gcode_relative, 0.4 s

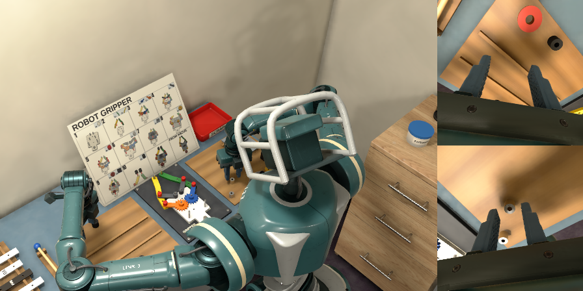R 390 -176 47, 0 0 -100, -37 -93 0, 31. L 479 337 108, 0 0 -100, 51 -86 0, 52. Base. Camera -429 694 1386, 51 -49 -71, -67 -74 3

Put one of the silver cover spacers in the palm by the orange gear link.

T1 G91 G1 X-0.1 Y0.1 Z-6.1 A0.1 B-0.1 C0.0 S27.7
